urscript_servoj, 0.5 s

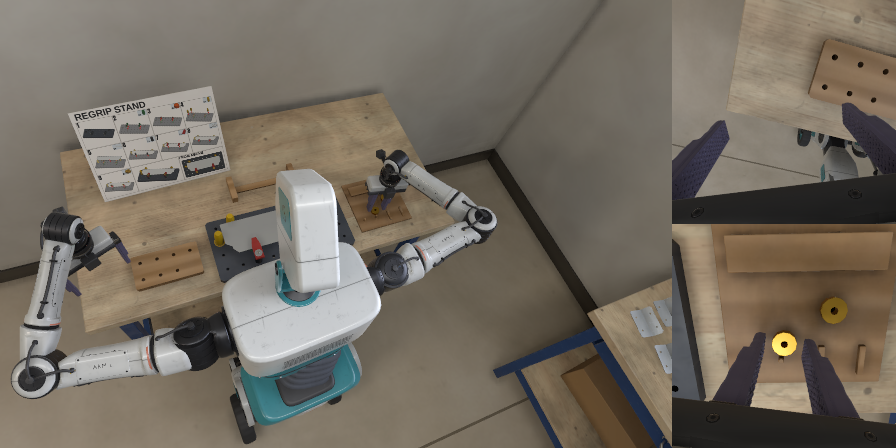R joints 103 87 -108 112 -91 84 -143, 366 -442 27, 0 1 -100, -21 -98 -1, 42. L joints 61 81 -35 113 96 -115 52, 354 422 169, 1 0 -100, 35 -94 0, 128. Torso joints 356. Base. Camera -234 197 1328, 39 -32 -87, -40 -90 15
servoj([1.7961, 1.5204, -1.8905, 1.9525, -1.5925, 1.4730, -2.5011]) # right
rq_move(172) # right
servoj([1.0566, 1.4104, -0.6111, 1.9686, 1.6765, -2.0100, 0.9046]) # left
rq_move(0) # left
set_torso([0.356])
set_base([0.000, 0.000, 0.0000])

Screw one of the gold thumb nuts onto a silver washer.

servoj([1.7647, 1.5224, -1.9074, 1.9618, -1.6219, 1.4336, -2.4909]) # right
set_base([0.000, 0.000, -0.0002])
